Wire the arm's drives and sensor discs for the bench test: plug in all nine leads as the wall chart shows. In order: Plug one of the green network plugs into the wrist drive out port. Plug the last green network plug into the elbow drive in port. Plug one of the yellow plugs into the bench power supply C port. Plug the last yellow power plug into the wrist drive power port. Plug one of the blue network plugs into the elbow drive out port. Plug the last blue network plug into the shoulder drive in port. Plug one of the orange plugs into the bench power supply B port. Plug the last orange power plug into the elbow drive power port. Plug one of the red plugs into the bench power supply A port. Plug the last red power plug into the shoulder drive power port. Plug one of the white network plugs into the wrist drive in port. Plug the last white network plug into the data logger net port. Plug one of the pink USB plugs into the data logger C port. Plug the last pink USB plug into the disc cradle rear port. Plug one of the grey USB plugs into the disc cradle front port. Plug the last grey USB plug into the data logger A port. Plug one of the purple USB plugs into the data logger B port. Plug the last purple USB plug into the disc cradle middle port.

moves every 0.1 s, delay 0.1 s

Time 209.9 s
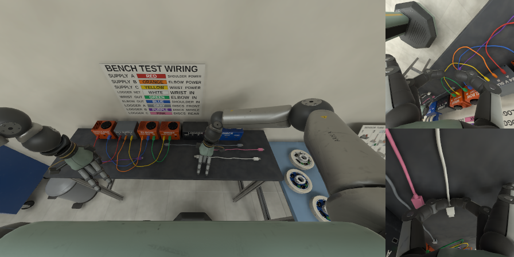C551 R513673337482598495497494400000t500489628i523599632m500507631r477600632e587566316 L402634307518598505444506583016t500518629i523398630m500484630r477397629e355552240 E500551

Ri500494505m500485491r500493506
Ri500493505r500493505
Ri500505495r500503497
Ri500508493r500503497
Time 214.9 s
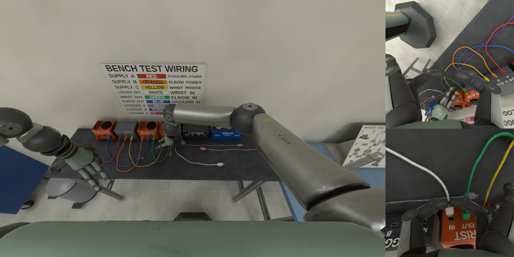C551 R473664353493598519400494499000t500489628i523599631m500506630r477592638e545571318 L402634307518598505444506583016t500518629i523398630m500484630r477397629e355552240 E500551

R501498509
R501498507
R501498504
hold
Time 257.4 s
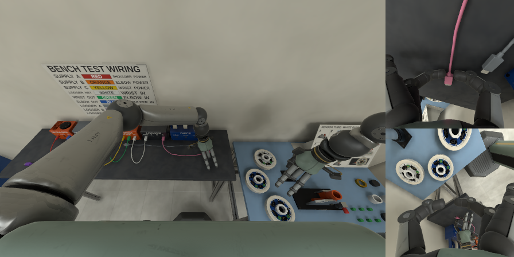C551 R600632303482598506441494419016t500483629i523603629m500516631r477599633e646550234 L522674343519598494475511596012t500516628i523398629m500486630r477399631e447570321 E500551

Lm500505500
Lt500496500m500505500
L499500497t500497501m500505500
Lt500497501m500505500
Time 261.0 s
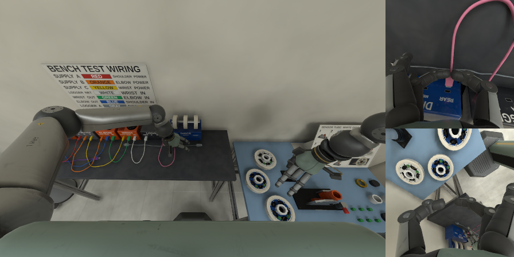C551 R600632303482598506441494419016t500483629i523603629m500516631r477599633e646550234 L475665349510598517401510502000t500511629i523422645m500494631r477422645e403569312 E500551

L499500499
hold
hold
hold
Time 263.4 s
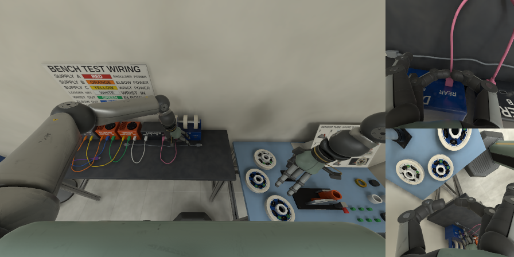C551 R600632303482598506441494419016t500483629i523603629m500516631r477599633e646550235 L475665359509599507400509500000t500511628i523422645m500494631r477423645e412568317 E500551

L499499507503498500500
hold
hold
hold
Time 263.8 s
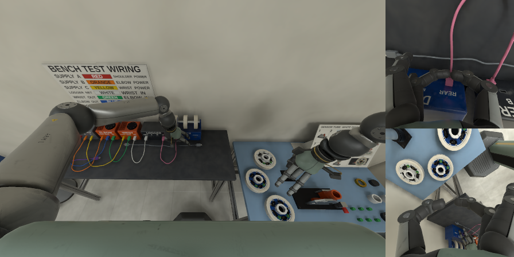C551 R600632303482598506441494419016t500483629i523603629m500516631r477599633e646550235 L475665359508599509400508500000t500511628i523422645m500494631r477423645e411568317 E500551

hold
L498498504
L498498501
L498498499e498496500
L499499497
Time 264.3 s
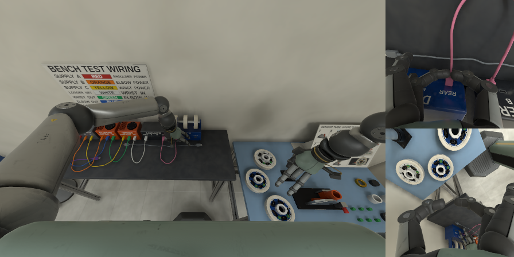C551 R600632303482598506441494419016t500483629i523603629m500516631r477599633e646550235 L475665359508599510400508500000t500511628i523422645m500494631r477423645e411568316 E500551

L499499497
Lt500492496m500513492
Lt500495498i500501501m500509495r500501501
Lt500496498m500508496
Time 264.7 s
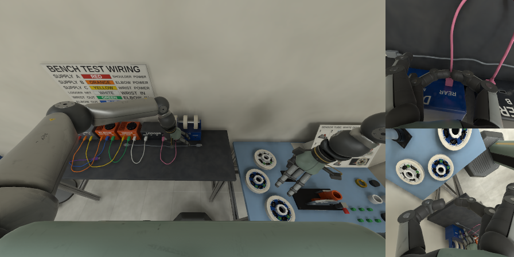C551 R600632303482598505441494419016t500483629i523603629m500516631r477599633e646550234 L475665358508599510400508500000t500511629i523422645m500494631r477423645e410567315 E500551

Li500500501r500500501
Lt500498498i500494497m500504496r500493497
Lt500503499i500485492m500496498r500483490
Lt500506500i500477485m500491499r500482489
Lt500507500m500491500
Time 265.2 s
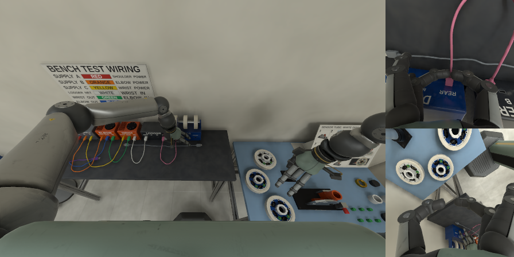C551 R600632303482598506441494419016t500483629i523603629m500516631r477599633e646550234 L475665358508599510400508500000t500511628i523417643m500493630r477416643e410567315 E500551

Lt500505501r500488491
L499499499i500495496
Lm500499500
L499498499r500498498
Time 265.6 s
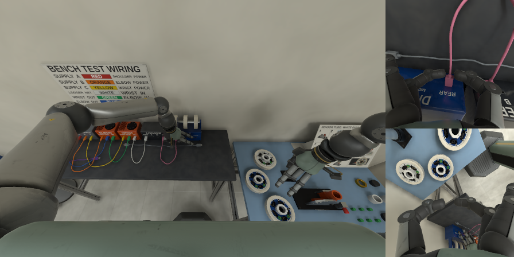C551 R600632303482598506441494419016t500483629i523603629m500516631r477599633e646550234 L475665357508599510400508500015t500517629i523399630m500484630r477400631e410567316 E500551

L499491498503499500500
L500483496505499501500
L505476485505502502500r500498498
L513472473504505502500r500497497
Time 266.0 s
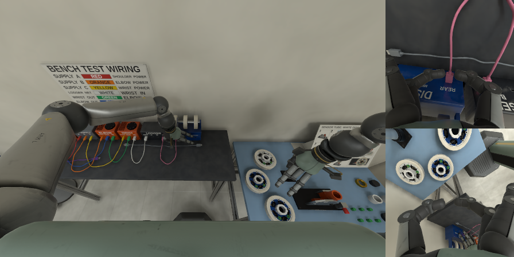C551 R600632303482598505441494419016t500483629i523603629m500516631r477599633e646550234 L475662357508599514400508499016t500518629i523398629m500484630r477400631e408566315 E500551

L524475470502510501500e509486506
L535480476501514500500e521480511
L543491492500517500500e535484514
L546502509500518500500e543495513
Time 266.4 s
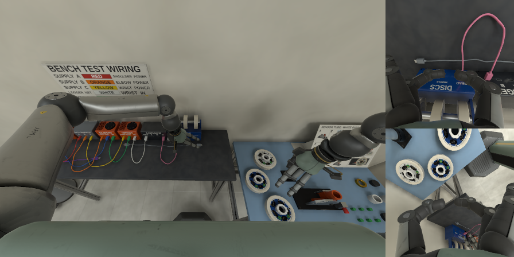C551 R600632303482598506441494419016t500483629i523603629m500516631r477599633e646550234 L486651346509598517401506513016t500518629i523398629m500484630r477400631e412559318 E500551

L544515516500517500500
L538523515500516500500e539518505
L526522509500511500500
L514514505500506499500
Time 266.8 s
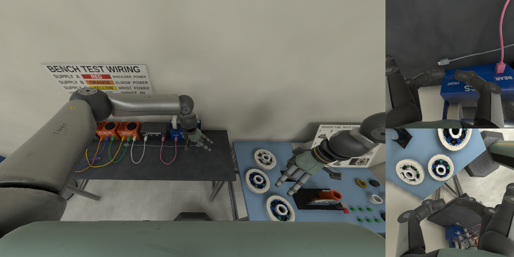C551 R600633303482598505441494419016t500483629i523603629m500516631r477599633e645550234 L504657351512598514408506538016t500518629i523398629m500484630r477400631e429561321 E500551

L506507502501503499500
L502503500
L500500499500500500500
hold
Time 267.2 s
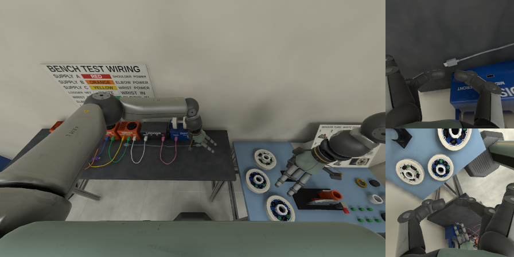C551 R600632303482598506441494419016t500483629i523603629m500516631r477599633e646550234 L509661353513598513410506544016t500518629i523398629m500484630r477400631e434564322 E500551

hold
hold
Lt500502500m500498500
Lt500505500m500495500
Lt500509500m500491500
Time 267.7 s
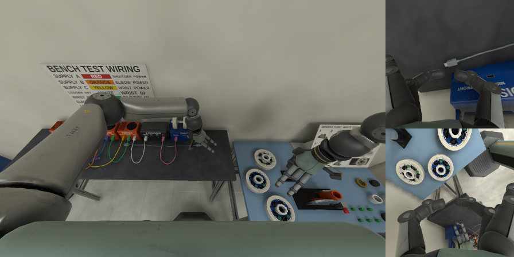C551 R600632303482598506441494419016t500483629i523603629m500516631r477599633e646550234 L509661353513598513410506543017t500518629i523398629m500483630r477400631e434564322 E500551

Lt500510500m500490500
Lm500492500
Lt500505500
hold
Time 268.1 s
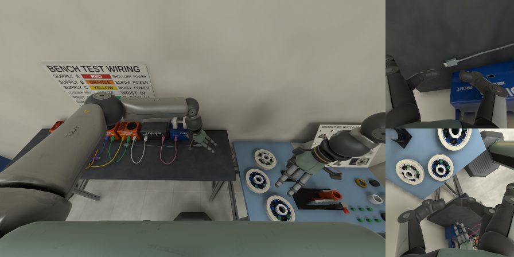C551 R600632303482598506441494419016t500483629i523603629m500516631r477599633e646550234 L509661353513598513410506543036t500527629i523398629m500473630r477400631e434564322 E500551

hold
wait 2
L498501499
L496505501500502500500
L493511503501504500500
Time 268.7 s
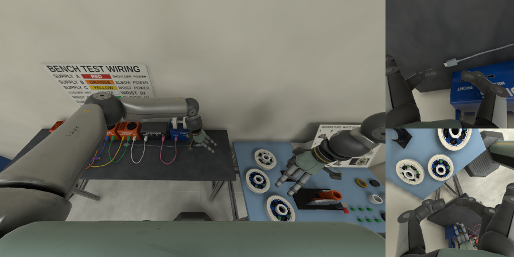C551 R600632303482598506441494419016t500483629i523603629m500516631r477599633e646550234 L509661353513598513410506543039t500529629i523398629m500472630r477400631e434564322 E500551

L490518504501505500500
L489521504500505499500
L492518503
L497513500
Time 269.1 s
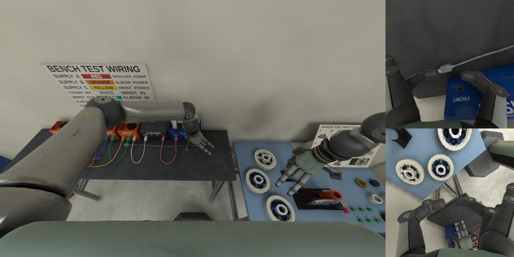C551 R600632303482598506441494419016t500483629i523603629m500516631r477599633e646550234 L506669355514598512413506549039t500529629i523398629m500472630r477400631e433567321 E500551

L500510499501500500500
L500508499
L499504499
hold
